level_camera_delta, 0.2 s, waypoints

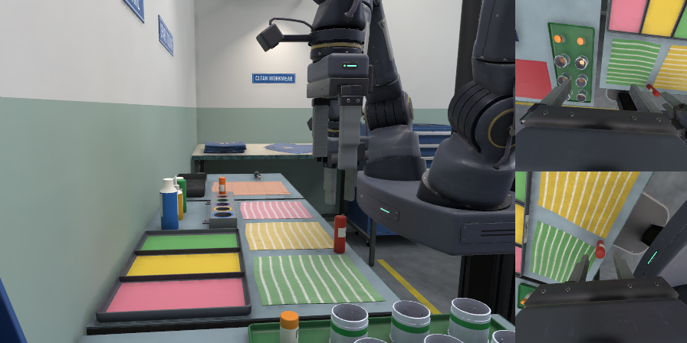R 168 174 755, 0 100 0, 80 0 59, 46. L 99 58 503, 0 100 0, -11 0 99, 110. Base. Camera 291, 0 16 99, 100 0 0

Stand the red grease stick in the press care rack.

R503508494500500500501 L500500500500500500500 B500500500
